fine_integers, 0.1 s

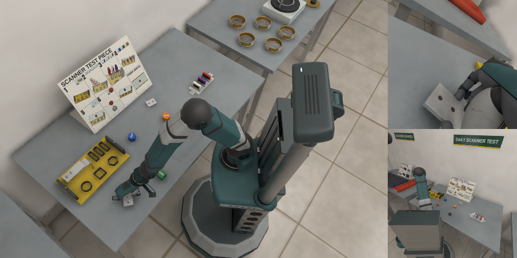R 505 179 17, 0 0 -100, 94 34 0, 22, tips 16 21 106, 17 72 107, 6 45 63. Base. Camera 242 607 1301, 0 -53 -85, -100 -8 5
50502,17912,1691,17980,25754,0,2225,1629,2123,10640,1666,7215,10713,625,4483,6340,0,0,0

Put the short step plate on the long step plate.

50505,17924,2681,17977,25760,0,696,1645,2475,10549,1666,6822,10610,625,4485,6330,14,0,-1
